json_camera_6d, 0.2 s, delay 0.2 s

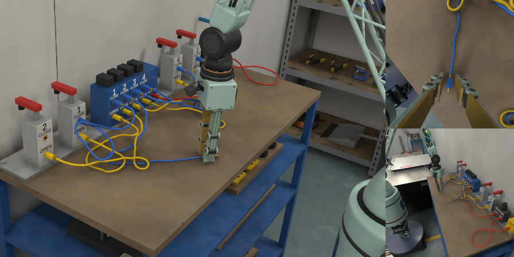R 42 66 1538, -9 87 48, -27 -49 83, 28. Base. Camera 823, 9 -87 -48
{"arm": {"position": [0.042, 0.066, 1.538], "rotation": [-0.960, 0.055, -0.276, -0.267, -0.487, 0.831], "gripper": 0.028}, "base": [0.000, 0.000, 0.000]}

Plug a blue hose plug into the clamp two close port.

{"arm": {"position": [0.043, 0.065, 1.537], "rotation": [-0.959, 0.055, -0.276, -0.267, -0.488, 0.831], "gripper": 0.000}, "base": [0.000, 0.000, 0.000]}
